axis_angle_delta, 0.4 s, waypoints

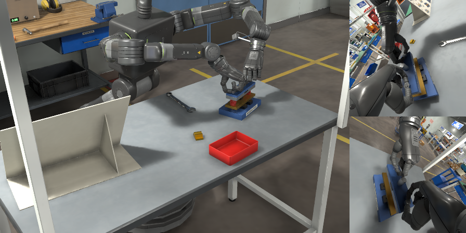R 568 -66 101, 0 -1 -100, 72 70 -1, 3, tips 17 34 106, 23 60 108, 7 44 68, -10 40 61, -21 39 55. L 567 63 100, 0 1 -100, -25 97 1, 3, tips 18 -34 105, 20 -60 107, 7 -44 70, -10 -40 63, -21 -40 56. Base. Camera 1408 -1533 909, -54 69 -47, 80 60 -4

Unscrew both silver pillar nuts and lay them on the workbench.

right position: 0.0 0.3 0.0; rotation: 0.01 0.01 1.00 33.7; gripper: 0.0; thumb: 0.1 0.7 -0.4; index: -0.3 -0.9 -0.5; middle: 0.0 0.0 -0.4; ring: 0.0 0.1 -0.3; little: 0.0 0.1 -0.2
left position: -0.1 0.2 0.1; rotation: -0.01 -0.01 1.00 33.7; gripper: 0.0; thumb: 0.2 -0.9 -0.4; index: 0.0 1.1 -0.5; middle: 0.0 0.0 -0.5; ring: 0.0 0.0 -0.4; little: 0.0 -0.1 -0.3
base: 0.0 0.0 0.0
